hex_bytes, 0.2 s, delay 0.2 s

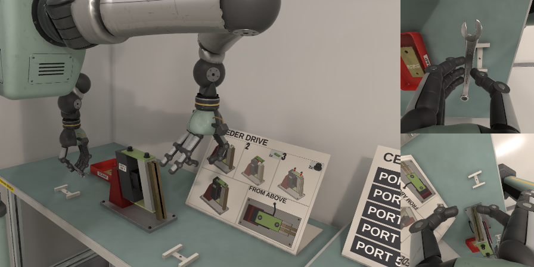R 27 335 869, 0 100 -1, -86 0 -50, 30, tips 0 -25 129, 23 99 132, 0 23 131, -23 102 129. L -418 503 1220, 4 100 3, -75 5 -66, 8, tips 0 14 145, 23 -11 146, 0 -11 147, -23 -12 146. Base. Camera 598, 2 28 96, 100 -6 0

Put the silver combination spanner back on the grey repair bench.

800800800800800800C2B80080080080080080080080080080080080080A7707367FF800906FFF800800800800800800800800800800800800800800800
